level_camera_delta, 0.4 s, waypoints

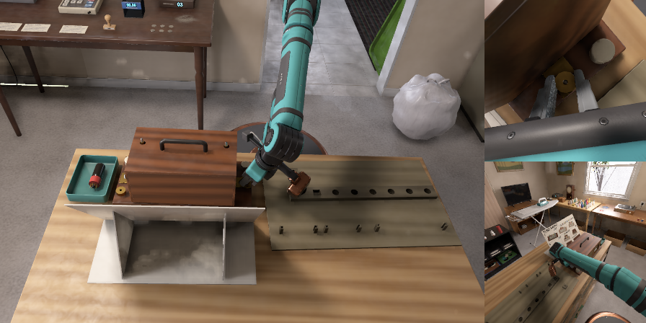R 61 910 803, -38 90 23, 49 -2 87, 25. Camera 954, 4 72 69, 100 -5 0

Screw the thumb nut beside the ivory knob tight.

R498500500499531502513
